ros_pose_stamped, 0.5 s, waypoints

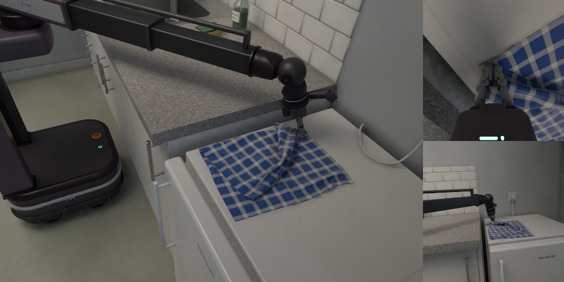R 718 -905 868, 27 -16 -95, -47 -88 1, 2. Camera 152 -1450 1473, 34 67 -66, 90 -43 3
pose: {position: {x: 0.7176, y: -0.9052, z: 0.8676}, orientation: {x: 0.958, y: -0.240, z: 0.154, w: 0.044}}
gripper: {position: 0.0023}

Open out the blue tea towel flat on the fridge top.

pose: {position: {x: 0.7173, y: -0.9053, z: 0.8677}, orientation: {x: 0.958, y: -0.239, z: 0.152, w: 0.044}}
gripper: {position: 0.0218}
